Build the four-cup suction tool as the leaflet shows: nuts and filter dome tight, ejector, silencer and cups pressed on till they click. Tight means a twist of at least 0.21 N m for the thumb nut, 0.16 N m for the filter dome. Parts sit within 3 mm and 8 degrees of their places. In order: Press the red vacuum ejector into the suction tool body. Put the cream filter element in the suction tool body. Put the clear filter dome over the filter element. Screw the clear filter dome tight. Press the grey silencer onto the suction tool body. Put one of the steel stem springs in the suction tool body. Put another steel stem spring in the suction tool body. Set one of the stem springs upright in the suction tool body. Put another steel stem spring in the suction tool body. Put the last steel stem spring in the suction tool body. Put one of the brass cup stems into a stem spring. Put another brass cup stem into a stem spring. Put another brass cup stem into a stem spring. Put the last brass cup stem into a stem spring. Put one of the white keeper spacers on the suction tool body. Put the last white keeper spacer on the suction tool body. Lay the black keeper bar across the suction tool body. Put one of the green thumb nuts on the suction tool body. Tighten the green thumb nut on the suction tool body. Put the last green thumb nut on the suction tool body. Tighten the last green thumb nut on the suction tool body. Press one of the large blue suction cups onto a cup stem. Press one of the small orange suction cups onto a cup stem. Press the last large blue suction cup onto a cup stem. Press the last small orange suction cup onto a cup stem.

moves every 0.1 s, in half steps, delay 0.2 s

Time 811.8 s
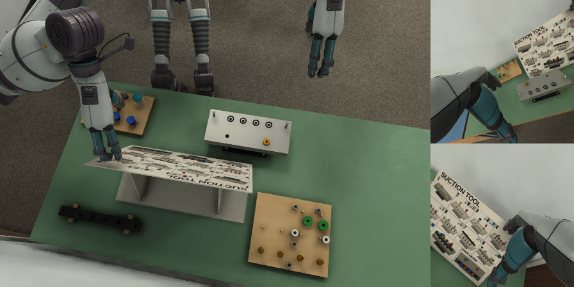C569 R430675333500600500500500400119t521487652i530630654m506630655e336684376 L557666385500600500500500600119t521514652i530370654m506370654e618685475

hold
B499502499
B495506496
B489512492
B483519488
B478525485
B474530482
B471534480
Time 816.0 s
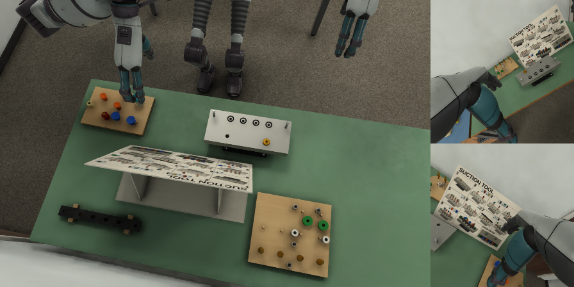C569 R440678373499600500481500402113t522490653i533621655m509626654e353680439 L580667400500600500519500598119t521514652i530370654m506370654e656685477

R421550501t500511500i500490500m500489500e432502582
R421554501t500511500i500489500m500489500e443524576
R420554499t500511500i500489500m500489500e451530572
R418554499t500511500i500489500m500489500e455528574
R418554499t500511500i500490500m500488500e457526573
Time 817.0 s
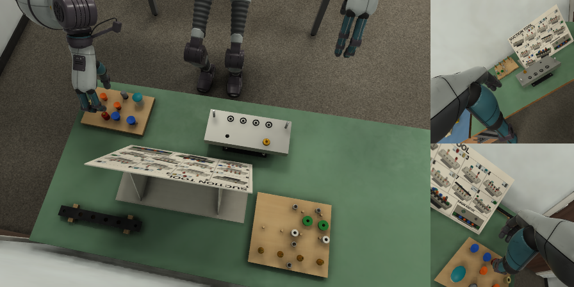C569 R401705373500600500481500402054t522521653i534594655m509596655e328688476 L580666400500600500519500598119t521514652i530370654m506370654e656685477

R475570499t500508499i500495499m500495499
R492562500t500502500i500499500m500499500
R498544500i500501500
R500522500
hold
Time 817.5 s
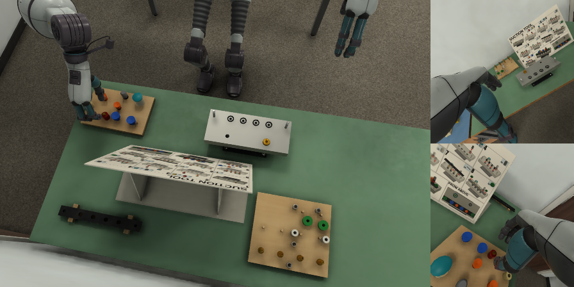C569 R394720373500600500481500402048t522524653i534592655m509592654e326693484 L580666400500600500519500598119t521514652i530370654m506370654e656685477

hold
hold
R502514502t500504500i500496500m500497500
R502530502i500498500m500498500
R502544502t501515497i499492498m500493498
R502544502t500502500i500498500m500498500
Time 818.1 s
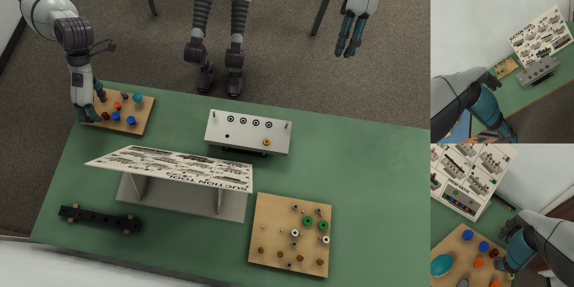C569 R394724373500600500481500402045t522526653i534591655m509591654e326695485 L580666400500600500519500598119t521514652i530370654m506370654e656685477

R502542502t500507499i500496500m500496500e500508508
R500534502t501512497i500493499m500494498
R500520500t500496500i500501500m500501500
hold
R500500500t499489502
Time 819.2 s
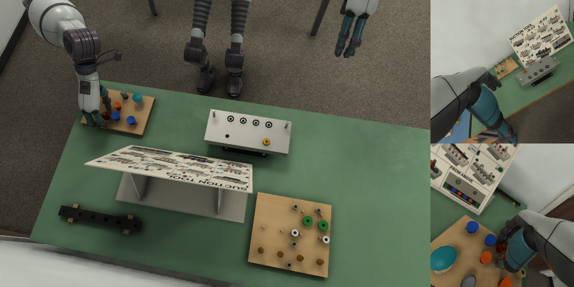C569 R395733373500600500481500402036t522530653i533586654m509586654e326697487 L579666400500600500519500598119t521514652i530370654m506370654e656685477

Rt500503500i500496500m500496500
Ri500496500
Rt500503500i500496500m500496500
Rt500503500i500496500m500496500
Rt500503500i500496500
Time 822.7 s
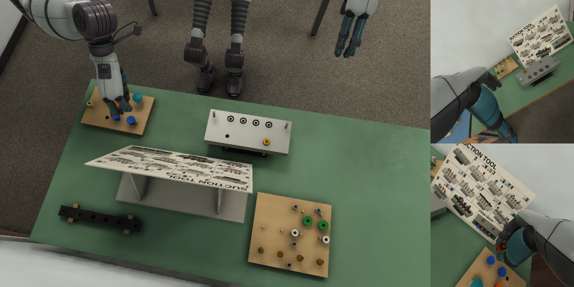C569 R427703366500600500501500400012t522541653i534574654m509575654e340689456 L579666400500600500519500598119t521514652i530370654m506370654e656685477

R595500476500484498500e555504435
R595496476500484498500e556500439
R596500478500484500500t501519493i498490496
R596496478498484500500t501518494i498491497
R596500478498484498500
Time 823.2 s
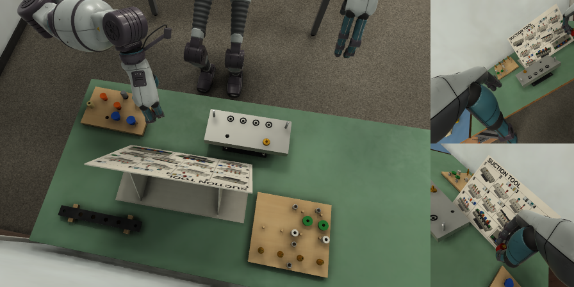C569 R451702360500600501515501401012t522542653i534574654m509574654e354690439 L579666400500600500519500598119t521514652i530370654m506370654e656685477

R593498476498484498500t501517494e561498448
R594498478500484498500e562494450
R594498480500484500500t502520493i498489496m500489495e564494453
R594498482500484500500t502523492i497487496m500488495e567496457
R594498480498484498500e570496458
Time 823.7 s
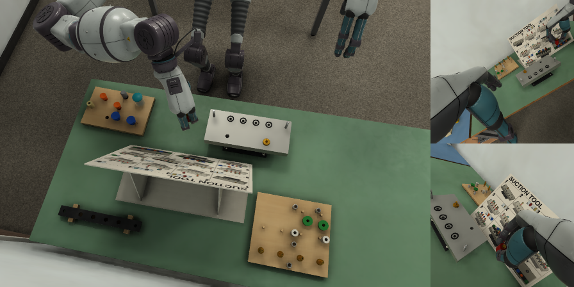C569 R475702355500600501528501404012t522542653i534574654m509575654e370689426 L579666400500600500519500598119t521514652i530370654m506370654e656685477

R594500480498484498500t502526491i497486495m499486494e568498461
R586504482498484498500e565498465
R568514485500488500500
R545526490500492500500
R521538494
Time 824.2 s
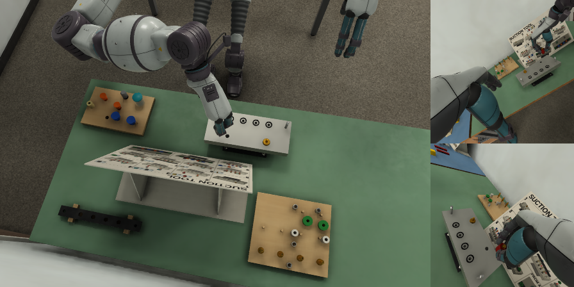C569 R497703350499600500541501409012t522542653i534573655m509574654e387688417 L580667400500600500519500598119t521514652i530370654m506370654e656685477

R506546497498498498500t502523492i497488495m499488494
R500544500t501517494i498491496m499490495
R500536500
R502518500
Rm500491496
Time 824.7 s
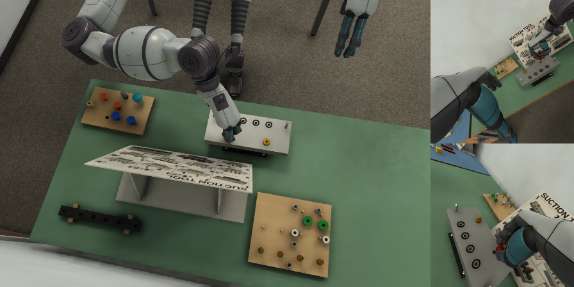C569 R500713349500600500542500409012t522542653i534574654m508574654e388694417 L579666400500600500519500598119t521514652i530370654m506370654e656685477

R500500500
hold
hold
R500506498
R500514498
R502518498
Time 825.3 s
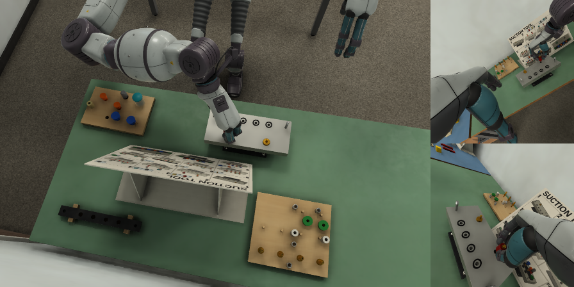C569 R500714349500600500542500409012t522542653i534574654m508574654e388695417 L579666400500600500519500598119t521514652i530370654m506370654e656685477

R502514498
hold
R500502500
R500500500
hold
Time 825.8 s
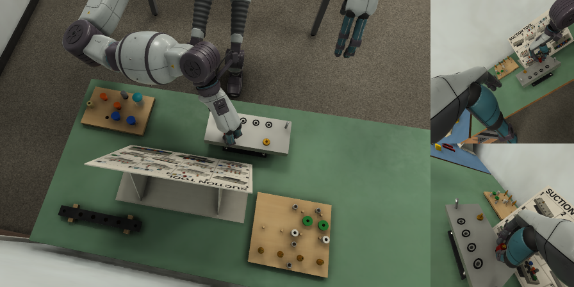C569 R500717348500600500542500409012t522542653i534574654m508574654e388697418 L579666400500600500519500598119t521514652i530370654m506370654e656685477

hold
R500504500
R500508500
R500510500
R502510500
R502512500t501519494i498490497m500490496
R500514500t501522493i498489497m500489495e498500500
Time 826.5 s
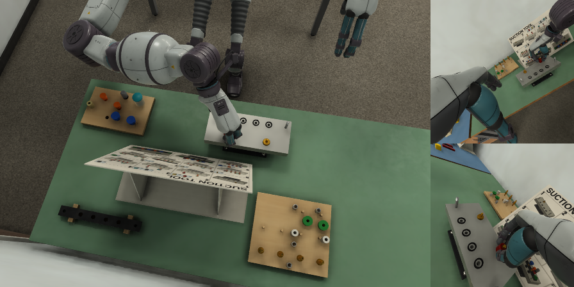C569 R500718349500600500542500409012t522541653i534574654m508574654e388698418 L579666400500600500519500598119t521514652i530370654m506370654e656685477

R500514500t501524491i497487496m500488494
R502514500t501526490m500487493
R502518500i497487495m499487494
R500520500t502525491
hold
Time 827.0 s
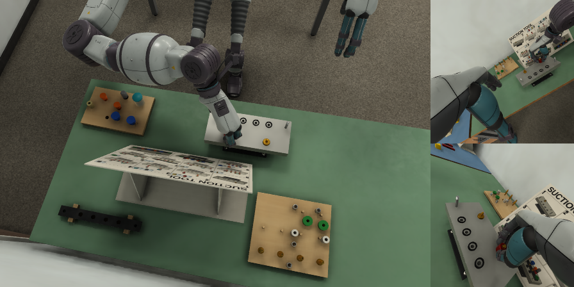C569 R501719348500600499542499409011t522542652i534573654m509575654e388698418 L579666401500600500519500598119t521514652i530370654m506370654e656685477

hold
hold
R500518498t503529489i497485494m500484493
R500522498t503530488i497484494
R500524498m500484492
R500524498
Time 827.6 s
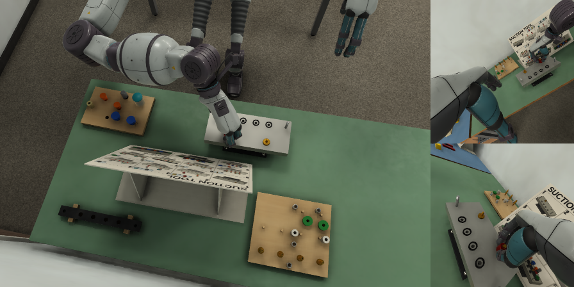C569 R501719349500600499542499409011t521542652i534573654m508574654e388698418 L579666401500600500519500598119t521514652i530370654m506370654e656685477

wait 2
R500514498
R500508498
R500502498
R500498498
hold
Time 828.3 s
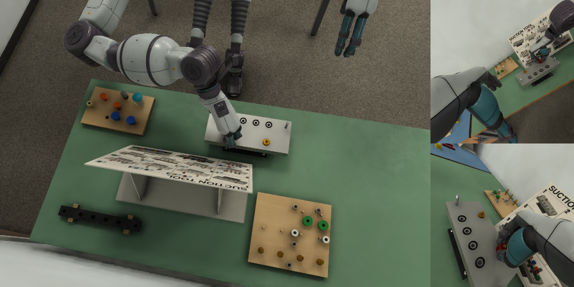C569 R500720348500600499542499409011t522542652i534573654m509575654e388698418 L580666400500600500519500598119t521514652i530370654m506370654e656685477

R500498498
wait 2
Rt501516495i498492497m499491496
R502500498t500501500i500499500m500499500
Rt500499500i500501500m500501500
hold
R500502500t500500499i500501500m500501500
Ri500501500m500501500
Rt500497500i500506500m500506500
Rt500491501i500511500m500510500
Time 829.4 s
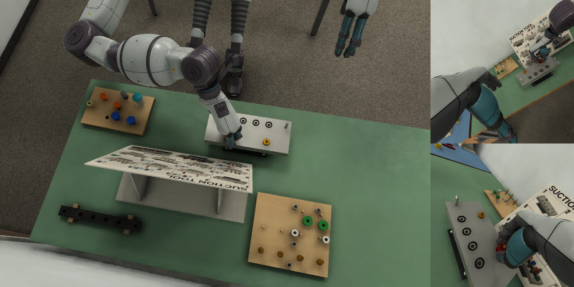C569 R501720348500600500542500409017t522539652i534575655m509576654e388698418 L579666400500600500519500598119t521514652i530370654m506370654e656685477

Rt500487501i499512500m500512500
Rt500492500i500507500m500507500
Rt500497500m500502500
R500490500
R500474500
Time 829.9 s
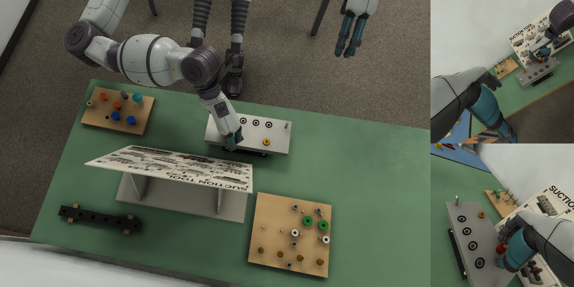C569 R501720348500600500542500409039t521528653i534587655m509588654e388698418 L579666400500600500519500598119t521514652i530370654m506370654e656685477

R500456498
R500444500e504464491
R496438501e500460492
R493438503e499462494
R475450507500502500500e484474503
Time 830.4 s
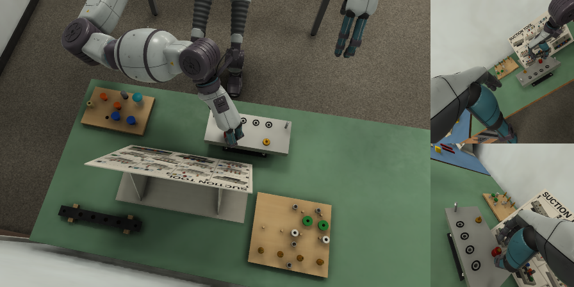C569 R500710348500600500542500409038t521529653i534587655m509587654e389692417 L580666400500600500519500598119t521514652i530370654m506370654e656685477

R452462513500508500500e464482515
R424480520500510500500e444494527
R409490525502512500500e430502538
R404502528502512500500e425506545
R404502528502512500500e425506547
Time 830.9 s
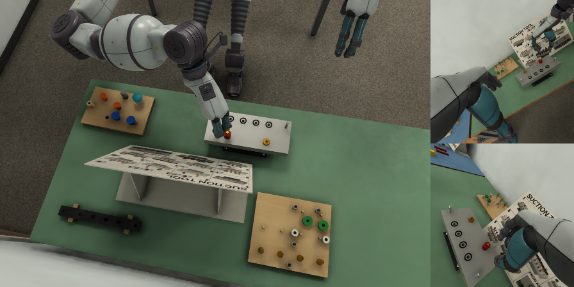C569 R487701352500600499537499407038t521529653i534587655m509587654e379689421 L580667400500600500519500598119t521514652i530370654m506370654e656686477

R406502530500512502500e426506551
R404504528502512502500e428506552
R406502528502512502500e431502556
R404506528502512500500e432504560
R406502530500512500500e432500562
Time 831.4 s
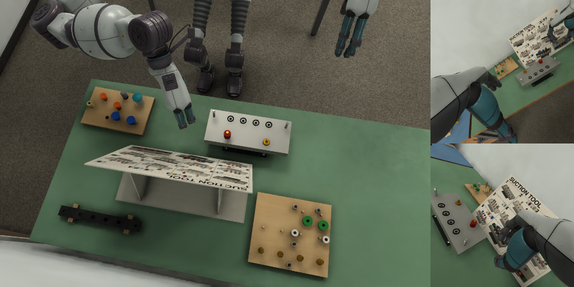C569 R463702359500600500527500404038t521529653i534587655m509587654e360690434 L580667400500600500519500598119t521514652i530370654m506370654e656686477

R406504530500512502500e435502565
R406500528502512502500e439498566
R406500528502512500500e442496570
R406506530502512500500
R404504528500512500500
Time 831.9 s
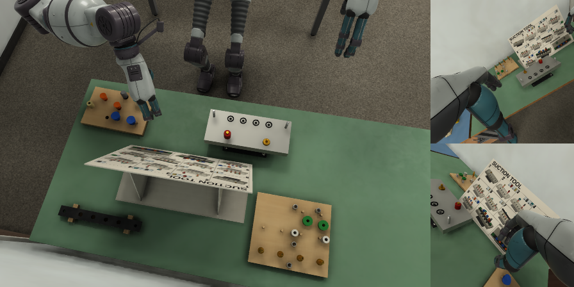C569 R439703367500600500517500401038t521529653i534587655m509587654e344690451 L580667400500600500519500598119t521514652i530370654m506370654e656686477

R404502528500512502500
R404506530502512502500
R406504532502510502500e452488582
R406504530500512500500e455484584
R406502528500512500500e459484583
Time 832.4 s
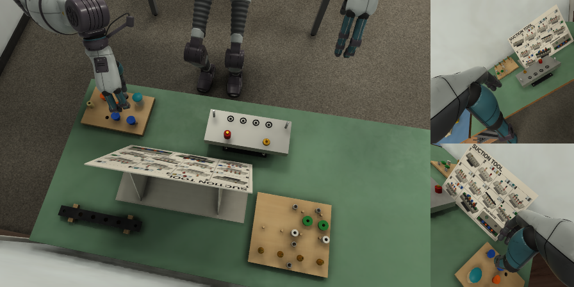C569 R415704374500600500507500400038t521529653i534587655m509587654e331690471 L580666400500600500519500598119t521514652i530370654m506370654e656686477

R406504528500512500500e465488582
R405502526500512500500e469486583
R406504528500512500500e473484582
R413512526502510500500e478486577
R427528522502510502500e482490568
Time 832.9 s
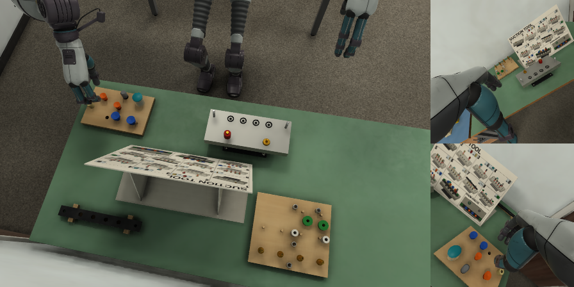C569 R391704381500600499496499400038t521529653i534587655m509587654e322686492 L579666400500600500519500598119t521514652i530370654m506370654e656685477

R448542514
R469556508500504500500
R488560502
R498562500
R502556500
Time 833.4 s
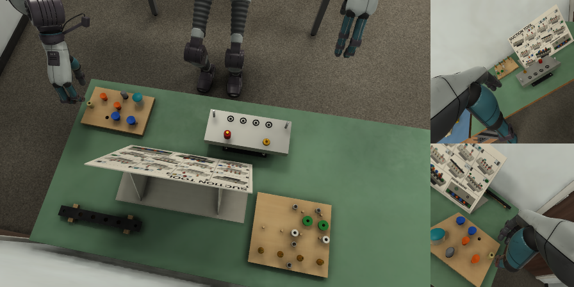C569 R379715385501600500491500400038t521529653i534587655m509587654e319686505 L579667400500600500519500598119t521514652i530370654m506370654e656685477

R502548500
R500530500
R500514500
R500502500
hold
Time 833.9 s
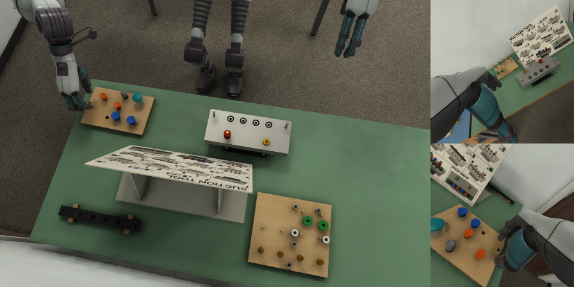C569 R380725385500600500491500400038t521529653i534587655m509587654e319688507 L579666400500600500519500598119t521514652i530370654m506370654e656685477

hold
R498508498t500503500i500498500m500498500
R498518498t500501500i499500500m501500500
R498528498t500509498i499496499m500497499
R500530498t500501500i500499500m500499500
R500528498t500502500
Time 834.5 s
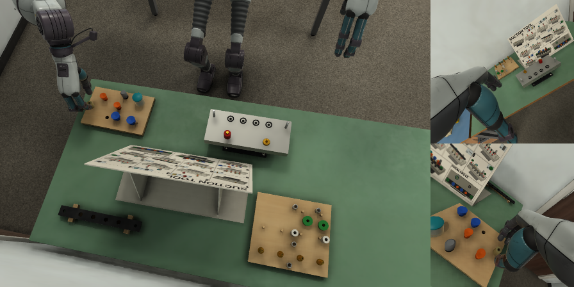C569 R379727384500600500491500400036t522530653i534586655m509586654e319689507 L580666400500600500519500598119t521514652i530370654m506370654e656685477

R500522500t501509498i500496499m500496499
Rt502520495i499490498m499490497
R500506502t500498501i500499501m500499501
Rt500499501i500500501m500499501
Rt498487503i501505501m501505502
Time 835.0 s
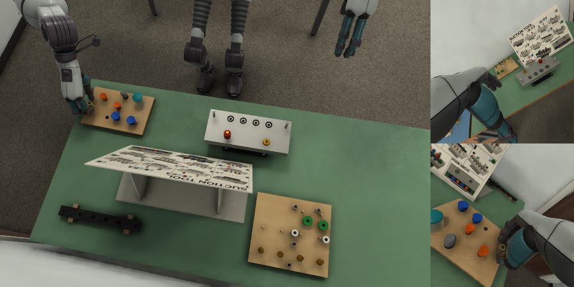C569 R379732384500600500491500400013t523545650i533579653m509579652e319690508 L579666400500600500519500598119t521514652i530370654m506370654e656685477

Ri500502500
Rt499500501i500497500m500497500
Rt500504500
Ri500495500m500495500
Rt500505500i500495500m500495500
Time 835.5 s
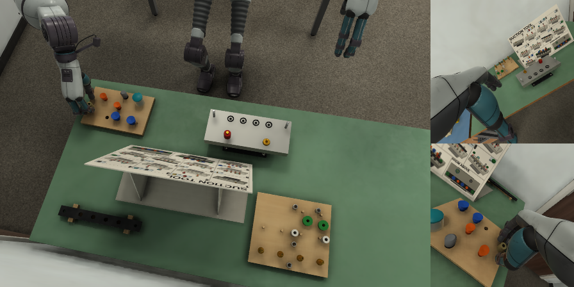C569 R379733384500600500491500400025t521535653i534581655m509581654e319690508 L579666400500600500519500598119t521514652i530370654m506370654e656685477

Ri500495500m500496500
Rt500503500i500495500m500495500
Rt500504500i500495500m500495500
Rt500504500i500495500m500495500
Rt500499500i500497500m500498500
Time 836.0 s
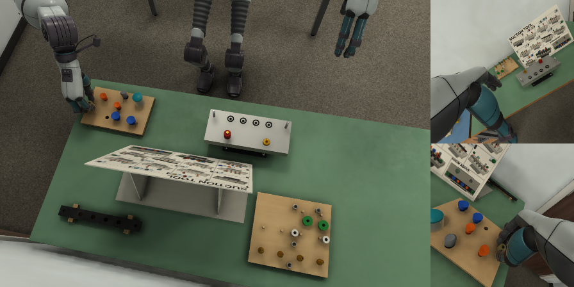C569 R379733384500600500491500400012t521541653i534574655m509574654e319690508 L579666400500600500519500598119t521514652i530370654m506370654e656685477

Rt500504499i499499499m500499499
Rt501509497i499497498m500497498
Rt501513496i499496498m499496498
hold
Ri499494499m499495498
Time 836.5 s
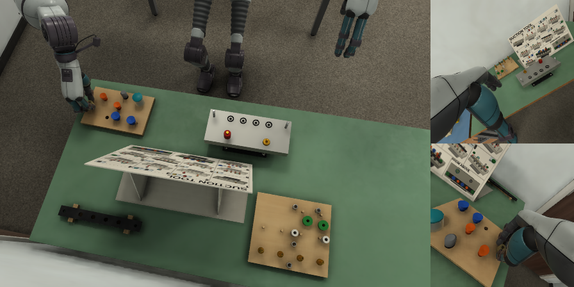C569 R379733384500600500491500400009t521543653i533572654m509572654e319690508 L579666400500600500519500598119t521514652i530370654m506370654e656685477

Ri499494498m500495498
Ri499493498
hold
R500498500
R500490500
